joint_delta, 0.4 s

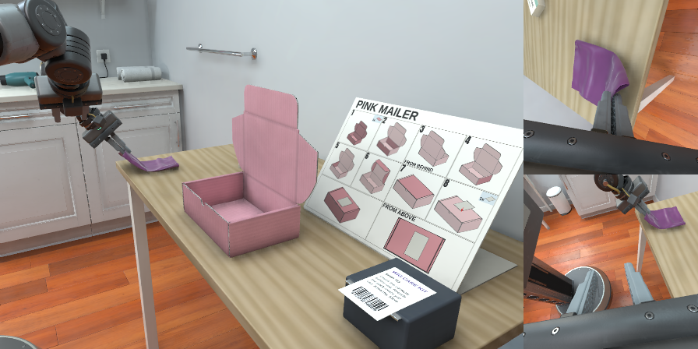R joints 139 70 -123 124 -37 44 -98, 406 -246 252, 0 79 -62, 100 0 0, 40. L joints 116 5 -124 116 -60 -26 -77, 568 75 66, 61 -4 -79, -79 6 -62, 3. Torso joints 605. Base. Camera 340 -1194 425, 46 82 -34, 87 -49 0

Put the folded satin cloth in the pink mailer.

L533530540366512738353503
